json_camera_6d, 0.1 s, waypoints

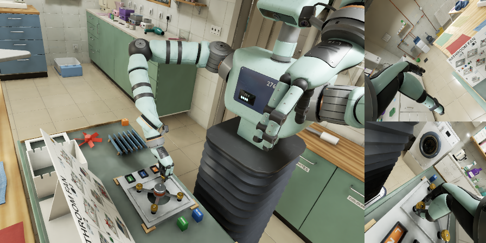R -66 193 859, -14 85 51, 64 47 -61, 6, tips 14 26 104, 14 54 106, 6 37 55. L 131 6 309, -14 85 50, 75 -24 62, 81, tips 13 10 103, 18 -89 104, 3 -90 105. Base. Camera 1512, 14 -85 -51
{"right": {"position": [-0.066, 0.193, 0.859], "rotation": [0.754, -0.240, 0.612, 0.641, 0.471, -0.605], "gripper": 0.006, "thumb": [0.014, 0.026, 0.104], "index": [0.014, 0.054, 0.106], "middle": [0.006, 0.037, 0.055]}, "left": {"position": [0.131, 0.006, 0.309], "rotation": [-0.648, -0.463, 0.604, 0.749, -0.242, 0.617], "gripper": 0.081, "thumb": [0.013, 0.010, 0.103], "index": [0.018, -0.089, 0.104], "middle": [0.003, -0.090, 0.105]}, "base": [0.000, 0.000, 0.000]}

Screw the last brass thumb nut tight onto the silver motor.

{"right": {"position": [-0.067, 0.193, 0.859], "rotation": [0.840, -0.168, 0.517, 0.524, 0.503, -0.688], "gripper": 0.000, "thumb": [0.015, 0.042, 0.098], "index": [0.016, 0.033, 0.097], "middle": [0.006, 0.038, 0.053]}, "left": {"position": [0.130, 0.007, 0.309], "rotation": [-0.649, -0.463, 0.604, 0.749, -0.246, 0.616], "gripper": 0.081, "thumb": [0.013, 0.010, 0.103], "index": [0.018, -0.089, 0.104], "middle": [0.003, -0.090, 0.105]}, "base": [0.000, 0.000, -0.001]}
